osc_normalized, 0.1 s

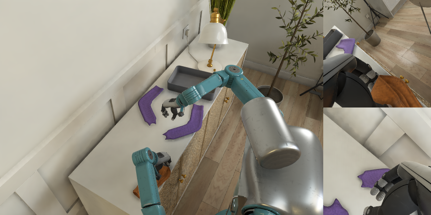R 546 -256 108, 0 0 -100, 96 -29 0, 23, tips 15 28 125, 21 66 125, 4 66 125. L 498 -5 19, 1 3 -100, 38 93 3, 36, tips 15 -19 125, 21 -70 125, 4 -70 126. Base. Camera 297 571 1063, 23 -66 -72, -94 -33 0

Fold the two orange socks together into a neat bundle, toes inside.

[0.000, 0.000, 0.000, 0.000, 0.000, 0.000, 0.51, 0.000, 0.000, 0.000, 0.000, 0.000, 0.000, 0.000, 0.000, 0.000, 0.001, 0.001, -0.002, 0.000, 0.000, 0.000, 0.45, 0.007, -0.083, -0.017, -0.003, 0.018, -0.012, 0.000, -0.002, -0.009, 0.000, 0.000, 0.000]
